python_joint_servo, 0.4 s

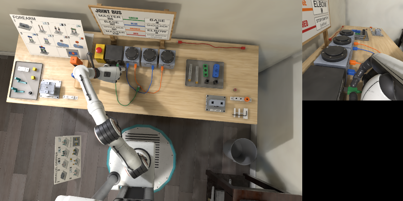R joints -33 34 85 -76 94 135, 686 169 839, 50 -13 -86, -22 -98 2, 1, tips 20 50 153, 27 81 157, 9 64 89, -14 61 79, -31 59 72. Torso joints 357. Base. Camera 273 -74 2205, 14 1 -99, 5 -100 0
arm.servo_j([-0.582, 0.601, 1.483, -1.327, 1.647, 2.362])
arm.gripper.move(0.001)
arm.move_thumb(0.020, 0.050, 0.153)
arm.move_index(0.027, 0.081, 0.157)
arm.move_middle(0.009, 0.064, 0.089)
arm.move_ring(-0.014, 0.061, 0.079)
arm.move_little(-0.031, 0.059, 0.072)
torso.move(0.357)
base.move(0.000, 0.000, 0.000)

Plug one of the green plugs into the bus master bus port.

arm.servo_j([-0.569, 0.627, 1.440, -1.331, 1.653, 2.338])
arm.gripper.move(0.000)
arm.move_thumb(0.028, 0.072, 0.143)
arm.move_index(0.030, 0.058, 0.143)
arm.move_little(-0.030, 0.058, 0.073)
